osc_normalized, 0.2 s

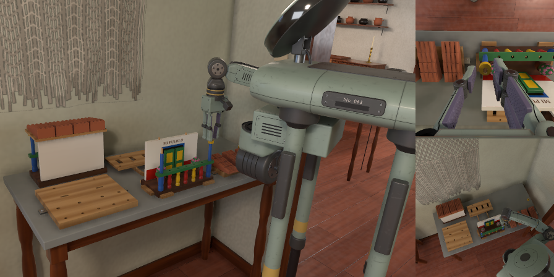R 486 -168 172, 0 0 -100, 34 94 0, 28. Base. Camera -108 941 590, 45 -83 -33, -86 -50 7

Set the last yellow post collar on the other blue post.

[0.012, -0.106, 0.108, 0.000, 0.000, 0.000, 0.53, 0.000, 0.000, 0.000]
